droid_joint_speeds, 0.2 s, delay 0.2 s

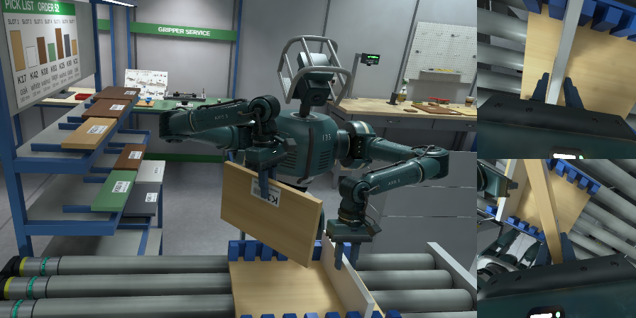R joints 116 49 -87 100 110 -99 13, 447 -204 1196, 14 13 -98, 66 -75 -1, 18. L joints 101 17 -102 92 90 -78 75, 494 22 1006, 19 0 -98, 1 -100 0, 30. Torso joints 421. Base. Camera 1193 -396 1580, -92 14 -37, 11 99 8

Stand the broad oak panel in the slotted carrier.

[0.09, -0.72, -0.20, -0.44, 0.05, 0.10, 0.77, 0.92, 0.23, 0.58, 0.04, 0.46, 0.14, 0.04, -0.70, 0.73, -0.007, 0.000, 0.000, 0.00]
